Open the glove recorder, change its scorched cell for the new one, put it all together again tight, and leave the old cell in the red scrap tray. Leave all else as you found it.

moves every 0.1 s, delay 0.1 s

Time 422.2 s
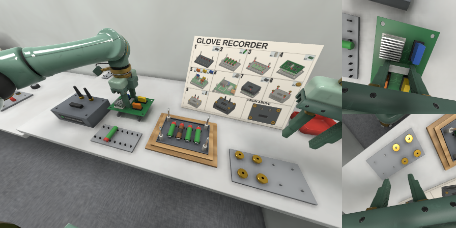C545 R572555287501600501419500558038e620501232 L457581347499600500527500596039e397530306

L500508499
L500502499
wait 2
L500499499
L500500499
hold
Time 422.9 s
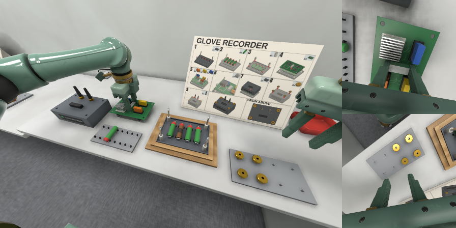C545 R572555287501600501419500558038e620501232 L456584347499600500527500596039e397532306

L500501499
L500502499
L500502500
L500502500
L500502499
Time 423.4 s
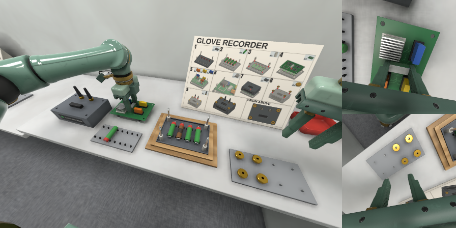C545 R572555287501600501419500558038e620501232 L456585347499600500527500596039e397532306

L500502499
L499502500
L499502500
L500503499
L500499499
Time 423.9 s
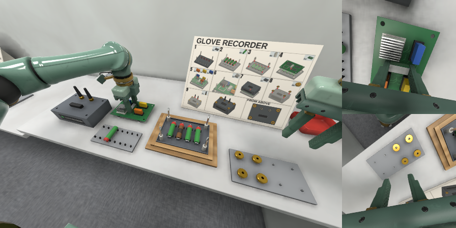C545 R572555287501600501419500558038e620501233 L456586347499600500527500596039e397533306

hold
hold
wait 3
L500500499500500500514
L500500499500500500511
hold
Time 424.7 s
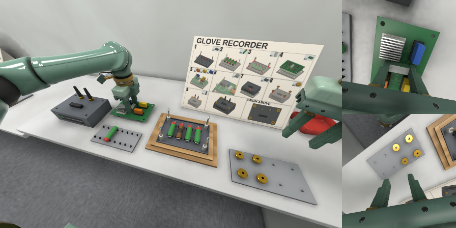C545 R572555287501600501419500558038e620501232 L456586347499600500527500596045e397533306

hold
hold
hold
R493500502500499500503 L500491500
R485501506500497500496 L500481500
R475502511500495500500 L499471500
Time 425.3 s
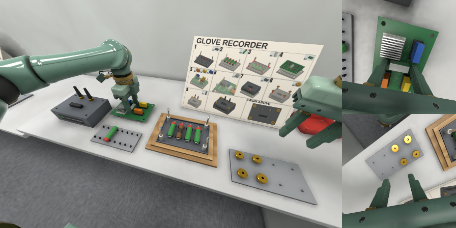C545 R570555288501600500418500557041e620500233 L456584347499600500527500596050e397532306

R467502514500494500500 L499466499500499500500
R464503514500493500500 L498472496500495500500
R464503514501493500495 L497482493500491500503
R465502515501493501500 L496492490500488500500
R465502516501493501500 L496498488499486500493
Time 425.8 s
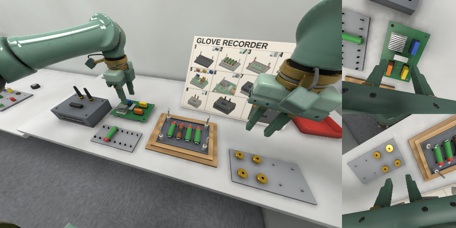C545 R550557296501600500411501546029e607497252 L455571344499600500515500599053e396524304

R465503516500493500500 L496499488499485500500
R465503516500494500496 L496499488500485500497
R464503516501494501500 L496499488500485500500
R464503515501494501500e469499520 L496499487500484500500
R465505515501495501500 L496499487500484500500
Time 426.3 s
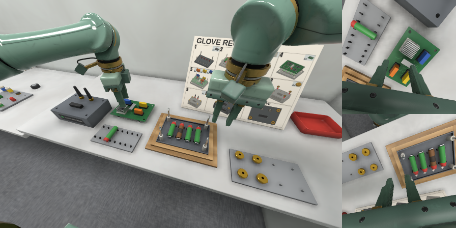C545 R532559304501600500407501536025e594497263 L453570339500600500489500599045e392523301

R465505516501496500500 L495500488500485500500
R465505516501497500500 L495500488499485500500
R465506515501497501497 L496499487499485500496
R469510513501497501500 L496499487500485500500
R476515510501497500500 L496499488500485500495
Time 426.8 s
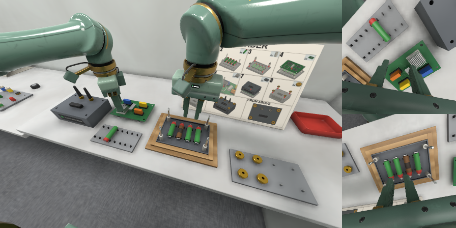C545 R513562313501600500404500529022e575499273 L451570332500600500460500592045e388522297

R487525506 L496499488500485500505
R496531502 L495500487499485500506
R500527500 L496499488499485500500
R501518499 L496499488500484500500
R500508499 L495499487500484501500
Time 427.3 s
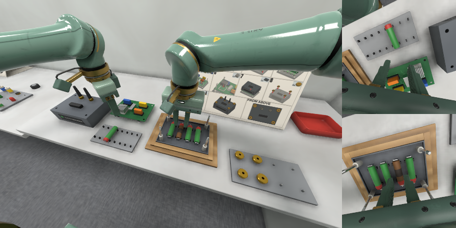C545 R508577315501600501404500527022e569508279 L448570325500600500432500573038e383521292

R500502499 L495499487500485501497
L496500488500485500500
L496500488500485500500
R500499500 L496501488500485500500
L496504487499485500500
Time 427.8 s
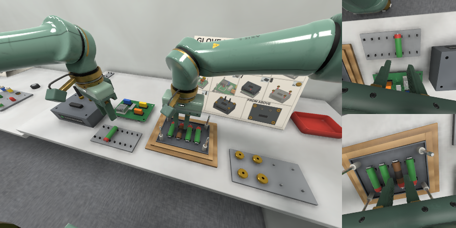C545 R508578315501600501404500527022e570508279 L446570319499600500415500553035e381521289

L496512488499485500500
L496519489500485500503
L497517491500489500500
L499512494500493500496
L500506497500496500500
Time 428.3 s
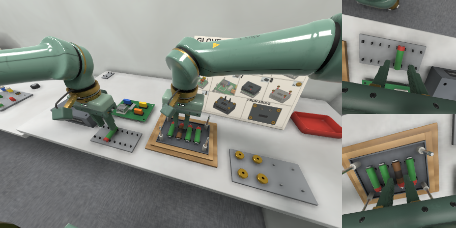C545 R508577315501600501404500527022e570508279 L444578313500600499405500530036e377524286

L500501499
hold
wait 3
R500500499 L500500499500500500503
R500501499 L500502499
R500503499 L500504499500500500492
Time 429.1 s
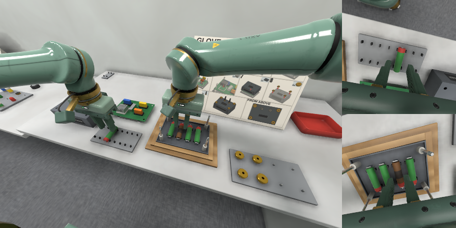C545 R508577315501600501404500527022e570508279 L444579313500600499404500528037e377525286

R500504499 L499504500
R500504499 L499504500500500500497
R500504499 L500505499
R500505499 L500505499
R500505499 L500505499
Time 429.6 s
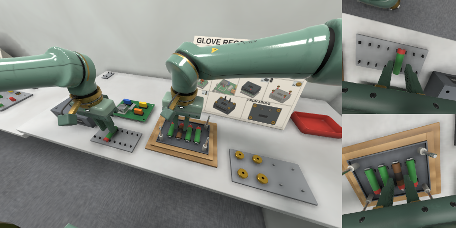C545 R508580315501600501404500527022e570509279 L444582313500600499404500528026e377526286

R500505499 L500505499
R500504499 L500505499
R500504500 L500505500
R500505500 L500505500
R500505500 L500505499
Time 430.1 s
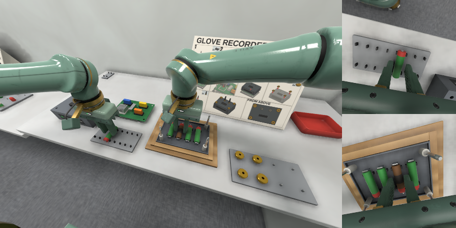C545 R508583315501600501404500527022e570511280 L444585313500600499404500528026e377527286

R500504499 L500505499
R500504499 L500504499
R500503499 L500503499e500498500
L500502499
hold
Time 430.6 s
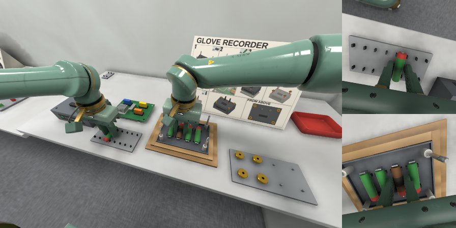C545 R508585315501600501404500527022e570512281 L444588313500600499404500527026e377527286

hold
R500500500500500500492 L500500500500500500492
hold
R500500499500500500493
L500499499500500500492
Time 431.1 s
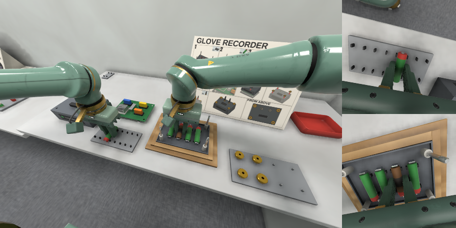C545 R508586315501600501404500527017e570512281 L444588313500600499404500527018e377527287

R500500499500500500493
hold
hold
L500499500500500500493
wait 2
R500499499
R500498500
R500497500
R500495500
R500494499
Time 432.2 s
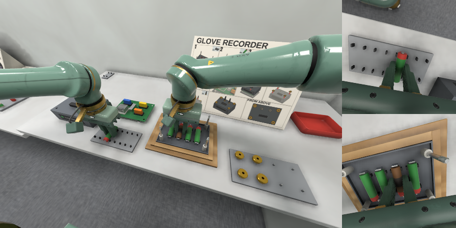C545 R508585315501600501404500527016e570512280 L444588313500600499404500527017e377527287

R500494499
R500494500
R500494500
R500494499
R500494499
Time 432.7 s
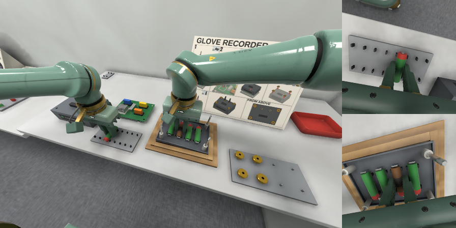C545 R508583315501600501404500527016e570511280 L444588313500600499404500527017e377527287

R500494499
R500494499
R500494499
R500493499
R500493499
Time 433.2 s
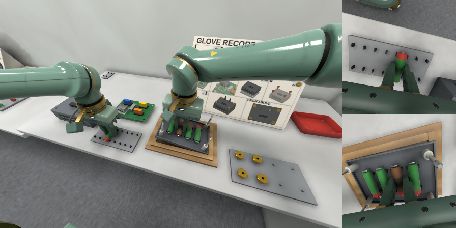C545 R508581315501600501404500527016e570510280 L444588313500600499404500527017e377527286

R500495499
R500496500
hold
R500498499
hold
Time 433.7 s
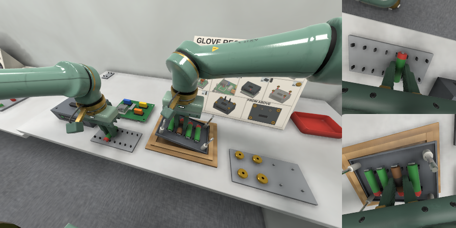C545 R508579315501600501404500527016e570509279 L444588313500600499404500527017e377527287

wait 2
R500499499
R500500499
R500501499
R500501499
R500501499
R500501499
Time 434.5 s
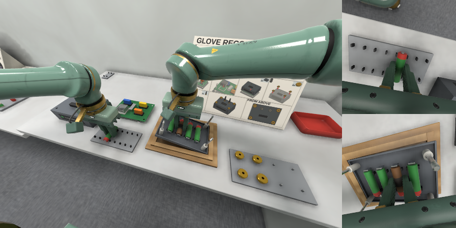C545 R508580315501600501404500527016e570509279 L444588313500600499404500527017e377527287

R500501499
R501501499
R501501499
R500501500
R500501500
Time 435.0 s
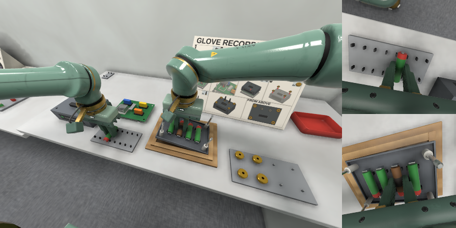C545 R508581315501600501404500527016e570510280 L444588313500600499404500527017e377527287

R500501499
R500502499
R500502499
R500501499
R500501499
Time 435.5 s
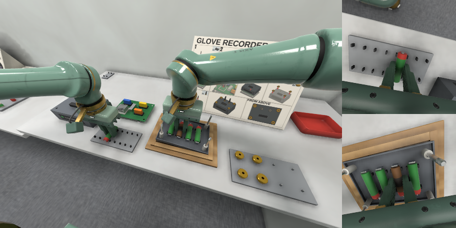C545 R508583315501600501404500527016e570511280 L444588313500600499404500527017e377527287

R500501499
R500501499
R500502499
R500502499
hold
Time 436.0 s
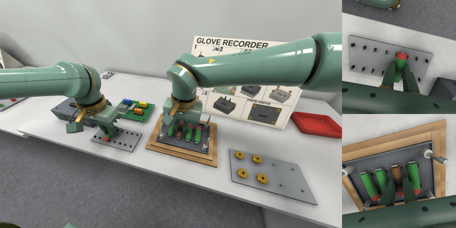C545 R508585315501600501404500527016e570512280 L444588313500600499404500527017e377527287

R500499500
R500499500
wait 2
L500499499500500500514
L500499499500500500509
hold
